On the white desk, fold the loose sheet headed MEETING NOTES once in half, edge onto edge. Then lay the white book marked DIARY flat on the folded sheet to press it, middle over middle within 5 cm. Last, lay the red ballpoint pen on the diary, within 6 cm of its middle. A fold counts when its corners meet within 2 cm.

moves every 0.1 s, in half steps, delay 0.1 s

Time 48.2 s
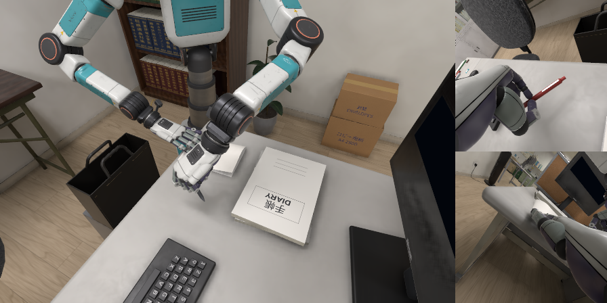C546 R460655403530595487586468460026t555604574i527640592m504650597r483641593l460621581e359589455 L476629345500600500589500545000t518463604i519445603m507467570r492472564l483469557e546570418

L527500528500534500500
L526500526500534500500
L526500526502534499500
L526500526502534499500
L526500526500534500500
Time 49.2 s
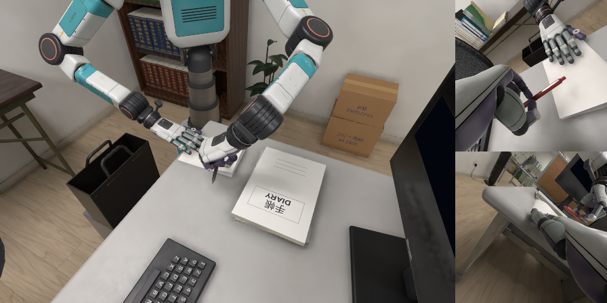C546 R460655403530595487586467460026t555604574i527640592m504650597r483641593l460621581e359589455 L490629360500600499598500480000t518463604i519445603m507467570r492472564l483469557e553571421

L522500521500528500500
L516500516500520500500
L508500511502510499500
L502500503
hold
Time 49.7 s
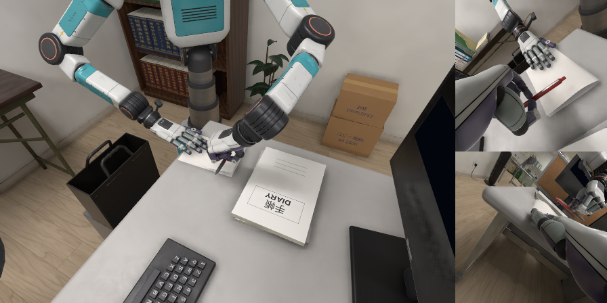C546 R460655403530595487586468460026t555604574i527640592m504650597r483641593l460621581e359589455 L495629366500600499591500458000t518463604i519445603m507467570r492472564l483469557e554570422

hold
L504520499500498500500
L510542500500494500500t500493495i501506497
L507546500500494500500
L504538499
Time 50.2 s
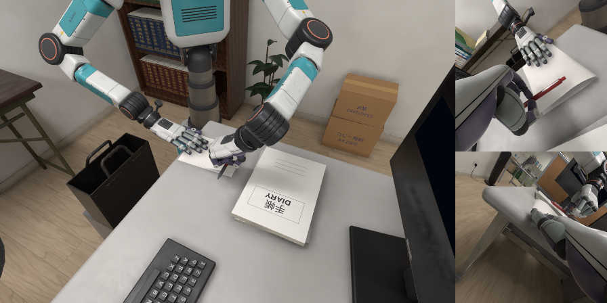C546 R460655403530595487586468460026t555604574i527640592m504650597r483641593l460621581e359589455 L497635366500600500592500461000t518463604i519445603m507467570r492472564l483469557e553572422

L500532500
L500530500
L500526500
L500522500
hold
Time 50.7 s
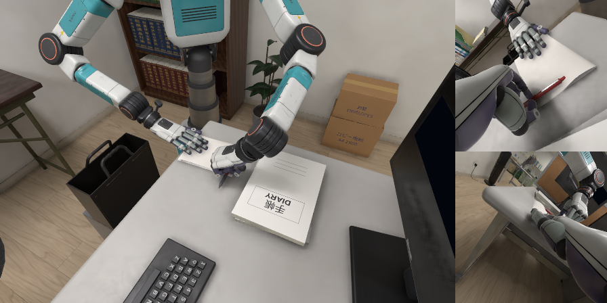C546 R460655403530595487586468460026t555604574i527640592m504650597r483641593l460621581e359589455 L497644366500600500592500461000t518462604i519445604m507467570r492472564l483469557e550576423

L500504500
hold
Rm500486514
Lt500495496i501505497
Lt500498499i500502499r500500499
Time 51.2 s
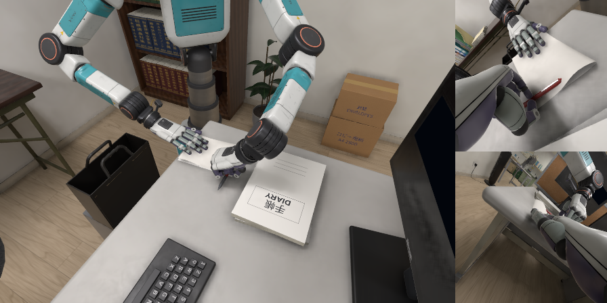C546 R460655403530595487586468460026t555604574i527640592m504650597r483641593l460621581e359589455 L497645366500600500592500461000t517462604i519445604m507467570r492472564l483469557e549577423

Lt500501500i500499500r500499500
Rm500486513 Lr499500500
Lt500502500i500499500r499500500
Lr500500499
Lt500504502i499497501r500500499
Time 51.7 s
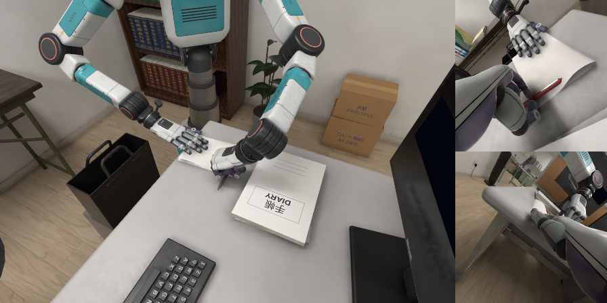C546 R460655403530595487586468460026t555604574i527640592m504650597r483641593l460621581e359589455 L497645366500600500592500461000t517464604i519443604m507467570r492471565l483469557e549577423

Lt500507501i498491502m500500504r500500503l500500503
Lt500511500i498487502m500499505r500499507l500500505
Rm500487513 Lt499511499i498488501m500498511r500499505l500499509
Lt500505499i499490501m500499506l500499506
Lt500500499m500499504r499499503
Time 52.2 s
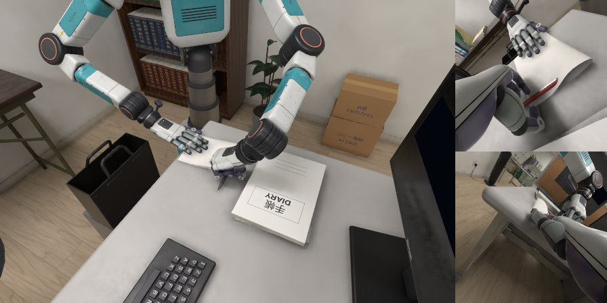C546 R460655403530595487586468460026t555604574i527640592m504650597r483641593l460621581e359589455 L497645366500600500592500461012t517476604i517432605m507466578r492471571l483469564e549577423

Lt500498500i499495501m499499503r499499503l500499502
Lt500498500m499498507r499499503l500499502
L500498500i499498500m500499503r500499503l500499502
L500482500m500499503r500499503l500499502e513488498
L500464500i500501500m500499503l500499502e520480498
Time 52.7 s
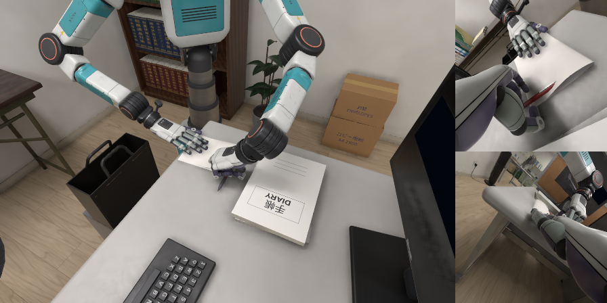C546 R460655403530595487586468460026t555604574i527640592m504650597r483641593l460621581e359589455 L497644366500600500592500461013t517474604i517427605m506465584r491469576l482468567e549577423

R497504502 L500444500i500503500m500499503r500500502l500500504e523476498
R497500502 L500434500i500504500e523474498
R497498502 L500440500l500500501e519476499
R498494504 L500456500l500500501e512482499
R498488504 L500476500
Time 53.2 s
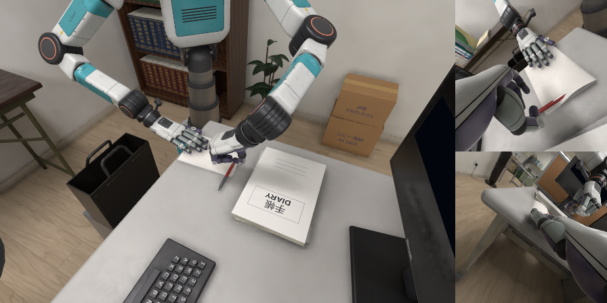C546 R460654403529595488586469460025t555604574i527640592m504646601r483641593l460621581e358588455 L497629366500600499592499461012t517474604i517430605m507464587r491469578l482468570e555571423

R497480502m500492507
R498462501m500496504
R500442500m500500501
R498434501m500507493
R500438500m500510490
